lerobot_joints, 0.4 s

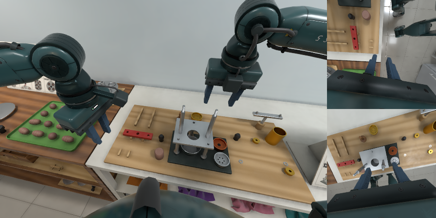R joints 110 51 -91 119 -82 95 -96, 405 -197 288, 17 -4 -98, -28 -96 -1, 60. L joints 100 44 -87 125 101 -94 -35, 347 139 242, 1 0 -100, -90 44 -1, 28. Torso joints 406. Base. Camera 111 -7 539, 73 -7 -68, -9 -100 0
{"right_j1.pos": 110.1, "right_j2.pos": 51.5, "right_j3.pos": -91.1, "right_j4.pos": 119.5, "right_j5.pos": -81.8, "right_j6.pos": 95.2, "right_j7.pos": -96.0, "right_grip.pos": 54, "left_j1.pos": 100.1, "left_j2.pos": 44.5, "left_j3.pos": -86.5, "left_j4.pos": 125.2, "left_j5.pos": 101.5, "left_j6.pos": -94.1, "left_j7.pos": -34.8, "left_grip.pos": 25, "t1.pos": 405.9, "forward.pos": 0.0, "left.pos": 0.0, "turn_left.pos": 0.0}

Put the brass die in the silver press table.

{"right_j1.pos": 100.9, "right_j2.pos": 47.6, "right_j3.pos": -94.8, "right_j4.pos": 105.6, "right_j5.pos": -88.3, "right_j6.pos": 89.1, "right_j7.pos": -106.3, "right_grip.pos": 68, "left_j1.pos": 100.0, "left_j2.pos": 44.5, "left_j3.pos": -86.5, "left_j4.pos": 125.2, "left_j5.pos": 101.5, "left_j6.pos": -94.1, "left_j7.pos": -34.8, "left_grip.pos": 25, "t1.pos": 405.9, "forward.pos": -0.2, "left.pos": 0.2, "turn_left.pos": 0.0}
